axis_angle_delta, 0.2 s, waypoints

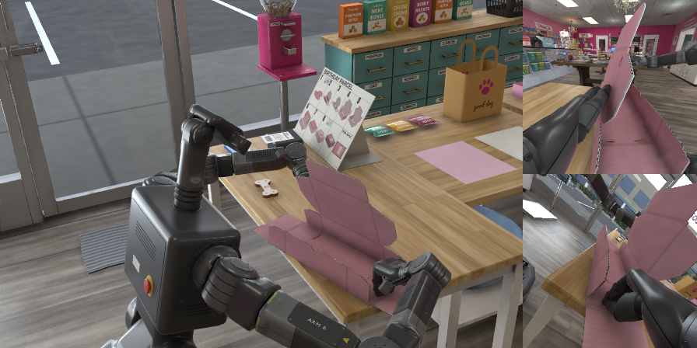R 504 -187 775, 2 29 -96, 4 96 29, 0, tips 13 48 122, 21 49 125, 4 51 124, -12 51 121, -28 53 109. L 511 157 834, -51 -48 -72, -43 86 -27, 30, tips 57 -103 75, 27 -143 97, 4 -154 102, -17 -142 101, -40 -123 85. Base. Camera -290 -1135 1738, 40 80 -45, 88 -47 -5

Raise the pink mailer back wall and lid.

right position: -0.1 0.1 -1.4; rotation: -0.89 0.41 0.18 0.7; thumb: 0.7 2.5 -1.4; index: -0.2 -1.7 -0.8; middle: 0.1 -0.8 -0.3; ring: 0.0 0.1 0.0; little: 0.0 0.0 0.0
left position: 2.2 0.1 0.0; rotation: -0.78 0.47 0.41 3.8; thumb: 0.0 0.0 0.0; index: 0.0 0.0 0.1; middle: 0.0 0.0 0.0; ring: -0.1 -0.3 -0.4; little: 0.0 0.0 0.0
base: 0.0 0.0 0.0
